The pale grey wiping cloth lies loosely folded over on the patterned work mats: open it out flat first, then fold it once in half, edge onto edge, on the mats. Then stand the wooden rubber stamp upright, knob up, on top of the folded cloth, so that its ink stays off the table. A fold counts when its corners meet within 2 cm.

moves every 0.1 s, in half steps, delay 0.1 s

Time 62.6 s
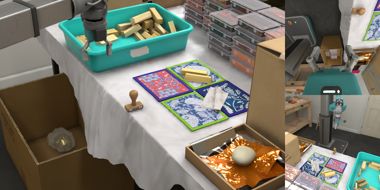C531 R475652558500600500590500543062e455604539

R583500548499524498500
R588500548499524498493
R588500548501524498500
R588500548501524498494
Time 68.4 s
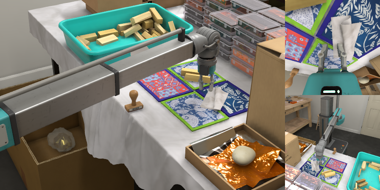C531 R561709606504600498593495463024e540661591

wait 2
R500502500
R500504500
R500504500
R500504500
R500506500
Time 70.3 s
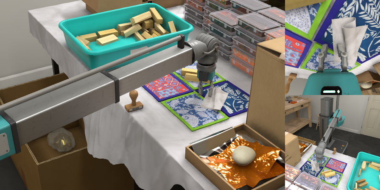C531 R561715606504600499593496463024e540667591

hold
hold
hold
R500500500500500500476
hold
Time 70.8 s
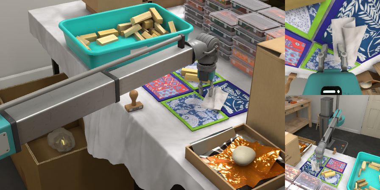C531 R561715606504600498593496463024e540667591

hold
hold
hold
hold
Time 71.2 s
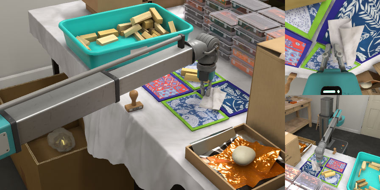C531 R561715606504600498593496463002e540667591

hold
hold
hold
hold
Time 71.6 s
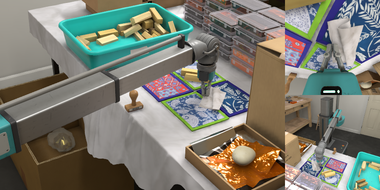C531 R561715606504600498593496463002e540667591

R500498500
R500488500e500486500
R500472500e500472500
R500460500e500462500
R500462500e499462502
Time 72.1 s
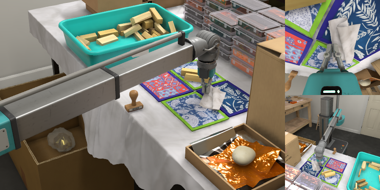C531 R562709606504600498593496463002e540661591

R500474500e500476500
R500490500
hold
hold
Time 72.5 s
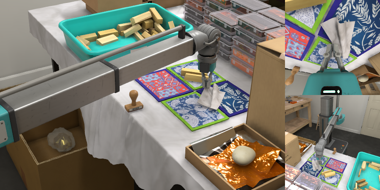C531 R562707606504600498593496463002e540658591

hold
hold
R490500505
R476500509
R462500514
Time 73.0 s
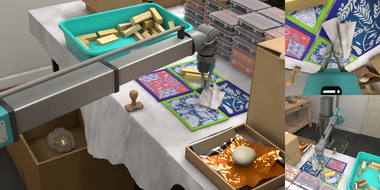C531 R559707607504600498593496463002e538658592

R455500516
R450500518
R452500521
R462500516
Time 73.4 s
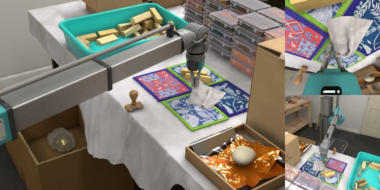C531 R549707611504600498593496463002e528658595

R472500510
R484500505
hold
hold
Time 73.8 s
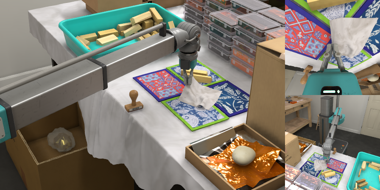C531 R545707612504600498593496463002e525658596

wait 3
R500502500
R500512500e499514502
R500526500e499528502
R500534500e499534502
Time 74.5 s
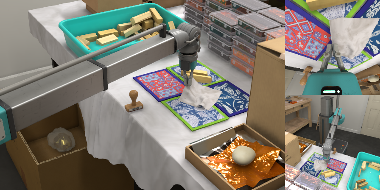C531 R545710612504600498593496463002e525661596

R500528500e499530502
R500514500e499514502
hold
hold
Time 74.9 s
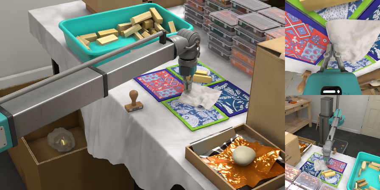C531 R545714612504600498593496463002e525665596

hold
R500500500500500500522
hold
hold
hold
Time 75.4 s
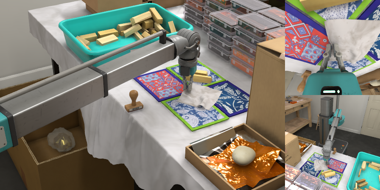C531 R545714612504600498593496463011e525665596

hold
hold
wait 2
R500498500
R500488500e500490500
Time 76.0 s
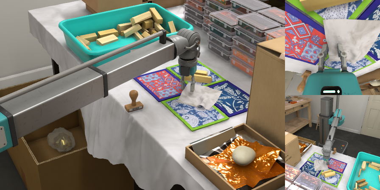C531 R545713612504600498593496463024e525665596

R500478500e500478500
R500476500e500476500
R500486500e500486500
hold
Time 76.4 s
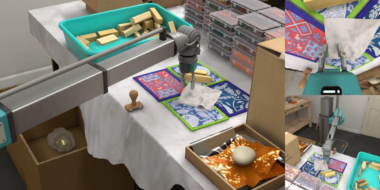C531 R545709612504600498593496463024e525661596

R500500500
hold
hold
R501498496500508500500
R500498492500516500500
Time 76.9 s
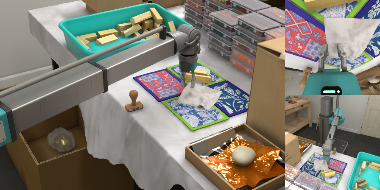C531 R545709612504600498591496459024e525661596

R502500486502526499500
R503500482502532499500
R501500482502536501500
R501500482502536501500
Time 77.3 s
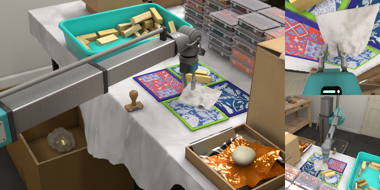C531 R546709608504600499579496438024e525661592

R504500480504536501500
R504500480504536501500
R501498482502536501500
R501498482502536501500
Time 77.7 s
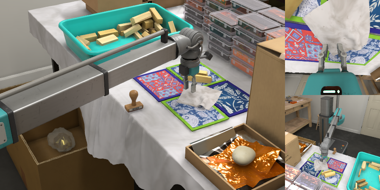C531 R546709604503600500559498419024e526661588

R504500480502536501500
R504500480502534499500
R501500482502534499500
R501498482502536501500
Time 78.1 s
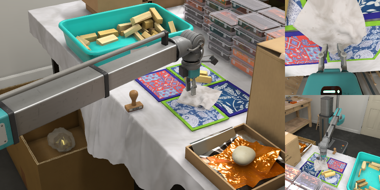C531 R547709600503600501535500406024e526661583

R503500482501536502500
R503500482502536501500
R502500480502536501500
R502498480504536501500
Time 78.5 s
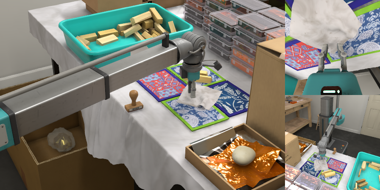C531 R547710596503600501512501401024e526661579

R503498482504536501500
R503500482502536501500
R501500482501534502500
R501500482501534502500
